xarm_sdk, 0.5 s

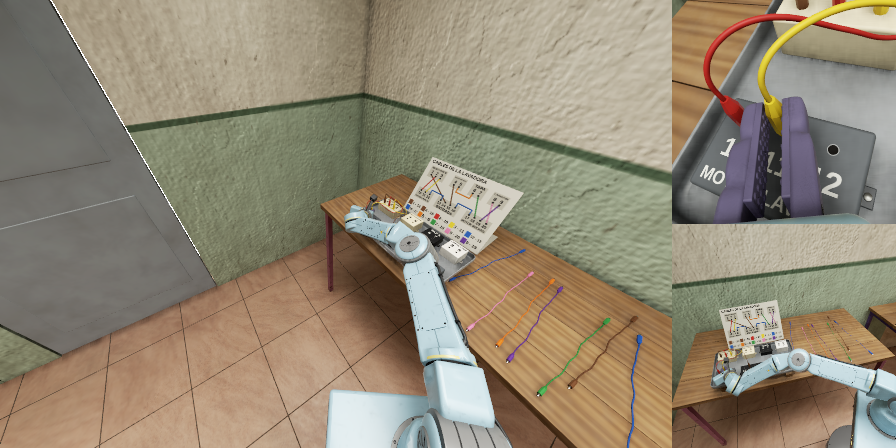R 891 71 98, 85 -43 -30, -45 -89 0, 9. Base. Camera 25 190 740, 76 5 -65, 6 -100 0
arm.set_servo_cartesian([890.9, 71.3, 98.4, -179.8, -72.5, -27.0])
arm.set_gripper_position(106)
base.move(0.0, 0.0, 0.0)

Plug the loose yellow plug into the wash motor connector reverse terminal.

arm.set_servo_cartesian([889.9, 71.1, 87.3, -179.7, -72.5, -27.2])
arm.set_gripper_position(1)
